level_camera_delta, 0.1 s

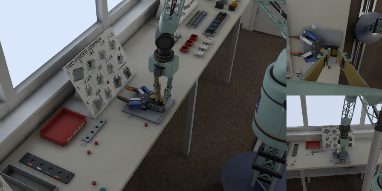R 95 1214 1417, 0 100 0, 87 0 -49, 31. Base. Camera 2105, 0 65 76, 100 0 0

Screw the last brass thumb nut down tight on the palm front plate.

R500500500500458500500 B500500500
